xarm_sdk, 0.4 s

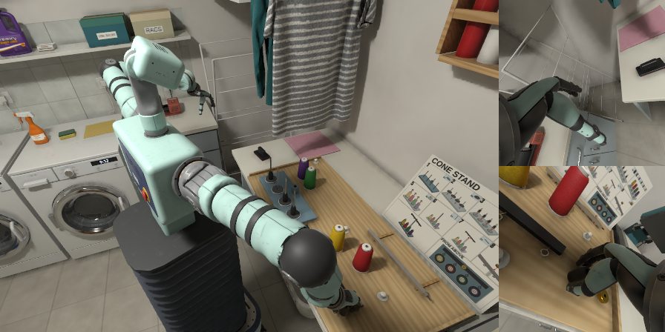R 239 -537 33, 0 0 -100, 88 -48 0, 35, tips 13 16 105, 20 63 106, 5 63 105. L 381 442 290, 0 0 -100, -94 -34 0, 81, tips 13 10 103, 18 -89 104, 3 -90 105. Base. Camera -172 -702 861, 45 66 -60, 80 -60 -6
right.set_servo_cartesian([239.1, -537.0, 33.0, 179.9, 0.0, 61.4])
right.set_gripper_position(369)
right.move_thumb(12.9, 15.7, 104.8)
right.move_index(20.3, 63.5, 105.7)
right.move_middle(5.1, 63.1, 105.3)
left.set_servo_cartesian([381.3, 441.5, 290.4, 179.9, 0.0, -69.8])
left.set_gripper_position(850)
left.move_thumb(12.7, 10.4, 103.3)
left.move_index(17.8, -89.0, 104.3)
left.move_middle(3.4, -89.5, 105.2)
base.move(0.0, 0.0, 0.0)

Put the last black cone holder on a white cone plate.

right.set_servo_cartesian([239.7, -538.3, 33.5, 179.8, -0.1, 61.4])
right.set_gripper_position(176)
right.move_thumb(13.0, 26.1, 104.9)
right.move_index(20.3, 52.4, 105.8)
right.move_middle(5.1, 54.7, 105.4)
left.set_servo_cartesian([381.5, 441.1, 290.4, 179.9, -0.1, -69.9])
left.move_thumb(12.7, 10.3, 103.3)
